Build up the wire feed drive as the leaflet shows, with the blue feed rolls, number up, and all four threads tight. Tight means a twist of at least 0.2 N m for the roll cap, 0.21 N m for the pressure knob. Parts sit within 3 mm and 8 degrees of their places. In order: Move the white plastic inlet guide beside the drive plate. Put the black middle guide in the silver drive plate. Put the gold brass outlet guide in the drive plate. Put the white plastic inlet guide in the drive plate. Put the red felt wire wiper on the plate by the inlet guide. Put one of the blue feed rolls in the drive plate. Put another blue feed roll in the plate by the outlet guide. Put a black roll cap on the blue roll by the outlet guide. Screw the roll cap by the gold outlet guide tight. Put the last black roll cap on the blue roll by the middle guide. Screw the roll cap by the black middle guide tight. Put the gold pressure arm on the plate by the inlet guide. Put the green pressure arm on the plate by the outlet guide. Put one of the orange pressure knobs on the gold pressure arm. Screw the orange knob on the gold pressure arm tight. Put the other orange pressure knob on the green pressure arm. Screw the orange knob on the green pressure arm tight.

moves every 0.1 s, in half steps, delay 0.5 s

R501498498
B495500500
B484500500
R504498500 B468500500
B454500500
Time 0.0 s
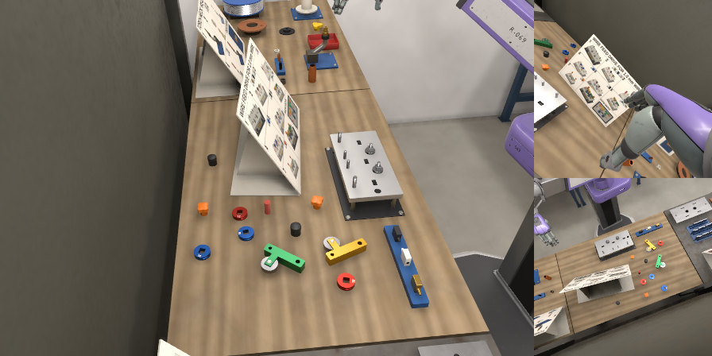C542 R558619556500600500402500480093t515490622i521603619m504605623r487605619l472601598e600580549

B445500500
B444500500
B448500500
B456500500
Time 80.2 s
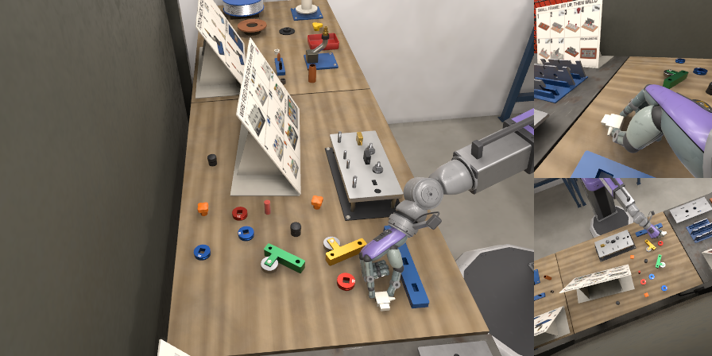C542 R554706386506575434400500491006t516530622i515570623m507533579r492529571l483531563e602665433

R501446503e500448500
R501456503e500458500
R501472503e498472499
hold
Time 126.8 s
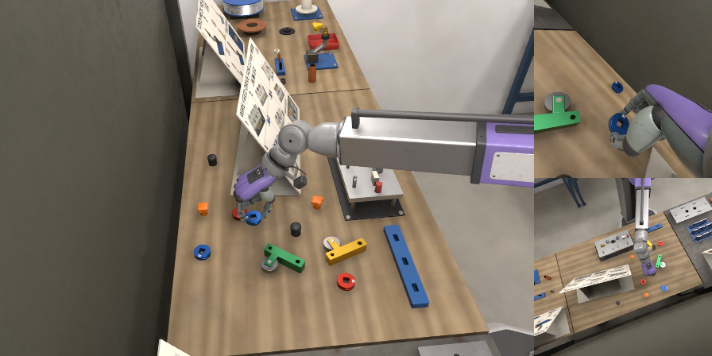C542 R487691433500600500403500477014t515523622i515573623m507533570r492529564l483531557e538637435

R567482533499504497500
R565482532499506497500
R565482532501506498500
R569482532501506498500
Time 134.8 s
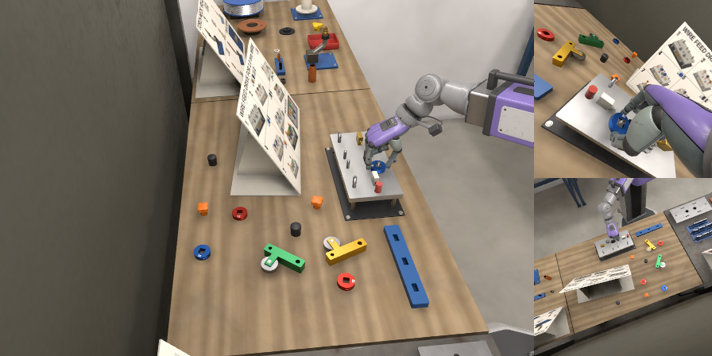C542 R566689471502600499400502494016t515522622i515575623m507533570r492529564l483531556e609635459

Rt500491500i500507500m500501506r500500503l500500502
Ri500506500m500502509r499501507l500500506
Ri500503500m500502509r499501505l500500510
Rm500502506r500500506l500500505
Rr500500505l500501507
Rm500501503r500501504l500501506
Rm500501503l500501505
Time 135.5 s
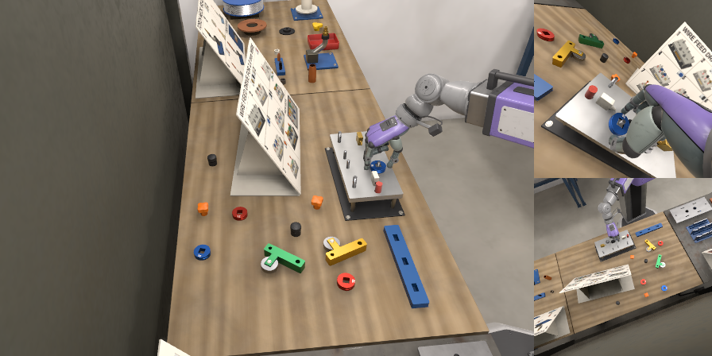C542 R566689471502600499400502494027t515515622i515582623m507534575r492529568l482531559e609635459

Rr500501502
Rm500501502
R501492498m500500502
R499480497
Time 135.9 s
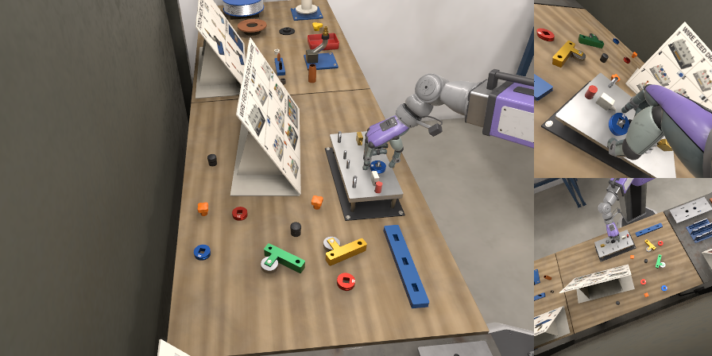C542 R566689471502600499400502494031t515513622i515582623m507535581r492530576l482531568e609635459

R496462495m500500502
R491448495500502500500
R473452484
R448470467500504500500
R427486454502504501500
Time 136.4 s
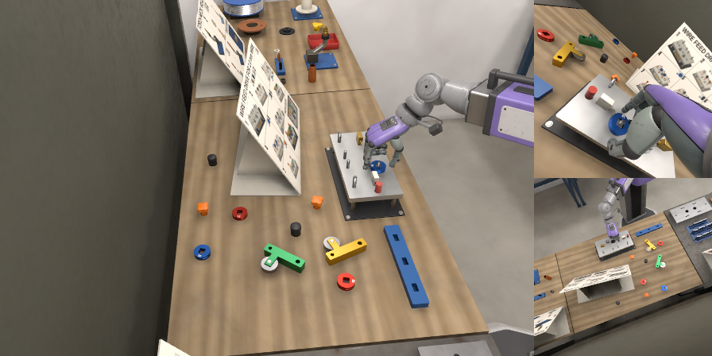C542 R566687471502600499400502494031t515513622i515582623m507536585r492531578l482532570e609634459

R420492447501506503500
R418494446501506503500
R415494443501506503500
R415496447501506503500
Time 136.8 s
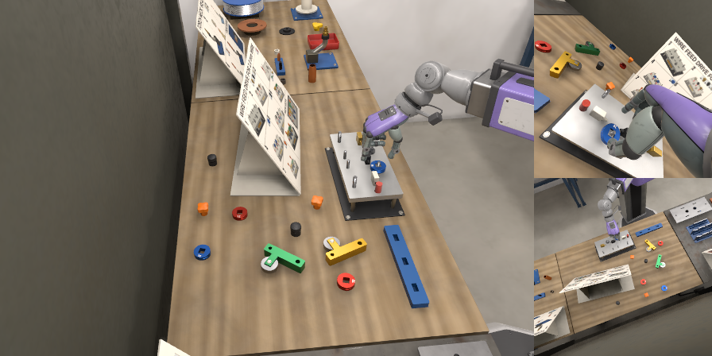C542 R560679467502600499400502495031t515513622i515582623m507536586r492531578l482532570e605627456

R416500450501506503500
R414506456501506503500
R412512459501508503500
R413516462501510503500
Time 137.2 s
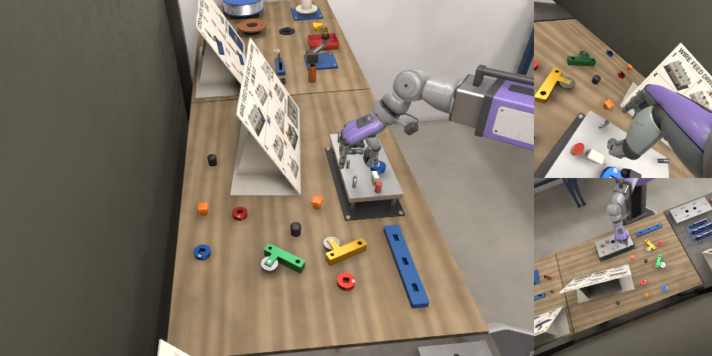C542 R544678457502600500400502499031t515513622i515582623m507536586r492531578l482532570e591626446

R413518462501510503500
R414518460499508502500
R416520462500508500500
R418518463500508500500
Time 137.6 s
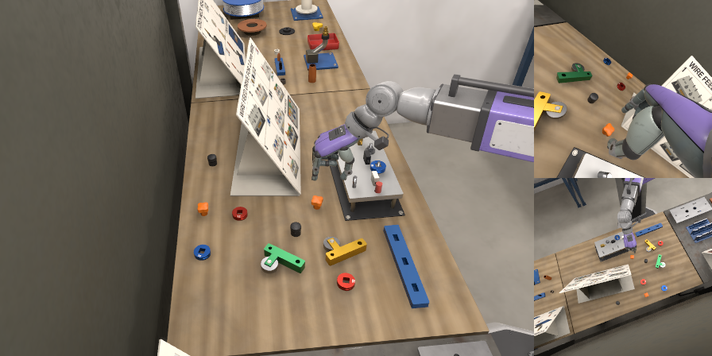C542 R526679447501600500400501504031t515513622i515582623m507536586r492531578l482532570e576627439

R416518462501508503500
R413516462501510503500
R410516463501510503500
R410516463499508502500
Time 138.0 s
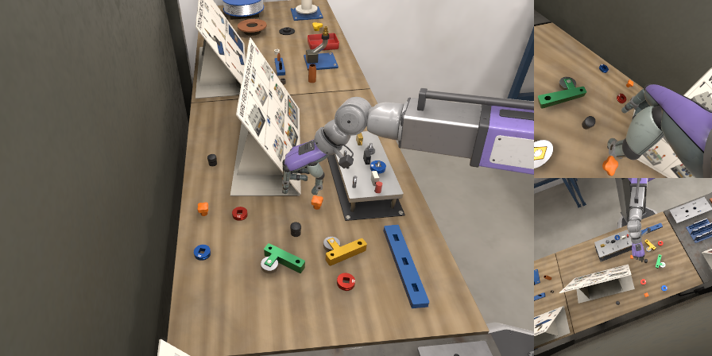C542 R509683440501600500401501510031t515513622i515582623m507536586r492531578l482532570e560631432

R412516464499508502500
R412518464500508500500
R410518463502508501500
R413524467501508503500
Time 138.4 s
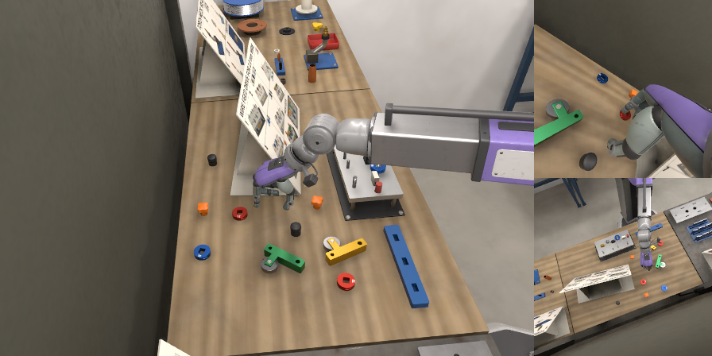C542 R491687432500600500401500516031t515513622i515582623m507536586r492531578l482532570e543634424

R416532469501508503500
R429538474
R441542481
R461536488
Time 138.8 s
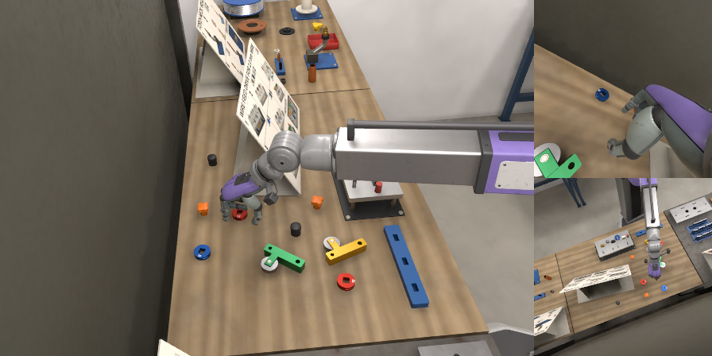C542 R473691425501600500402501522031t515513622i515582623m507536586r492531578l482532570e525637417

R474524494
R486510496
hold
hold
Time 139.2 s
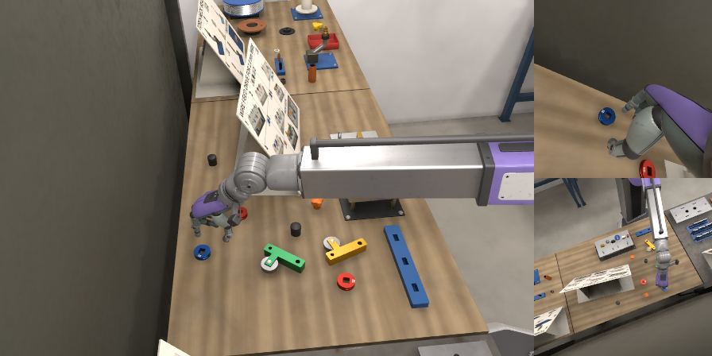C542 R458698419500600500403500525031t515513622i515582623m507536586r492531578l482532570e510644412

hold
hold
hold
hold
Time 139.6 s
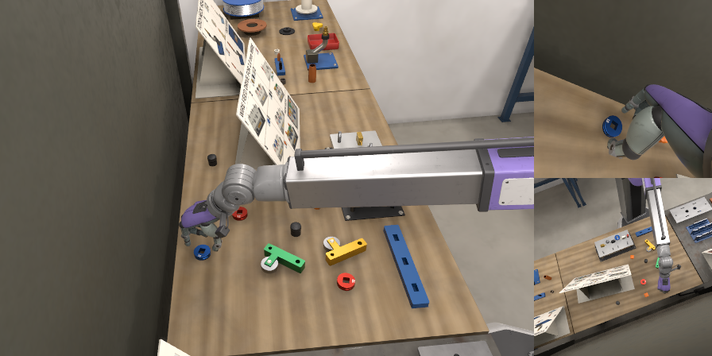C542 R453702418500600500403500525031t515513622i515582623m507536586r492531578l482532570e506648411

hold
hold
hold
R503496502
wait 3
R503500499t501502500
R501502498
R501506498t501506499i500495500m500499499r500500498l501500499
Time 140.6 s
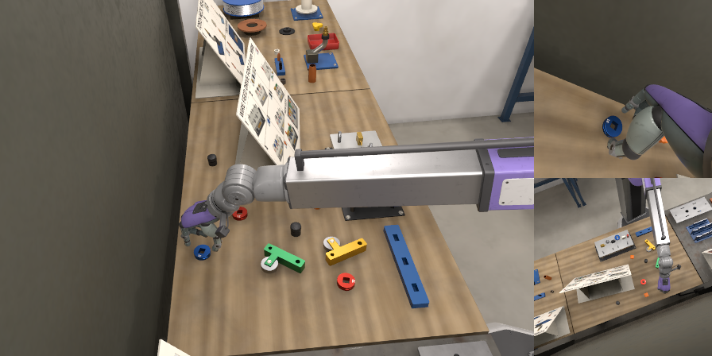C542 R454702418500600500403500525031t515513622i515582623m507536586r492531578l482532570e506648411

R501510498t500501500i500499500m500500501r499500500l500501501
R501510498t500501500i500499500
R501510498t500505499i500495500m500499498r500500498l501500499
R502506501t500498500i500501500m499500500r500501500l501500501
R502504501t500502500i500497500m500500499r500500499l501500500
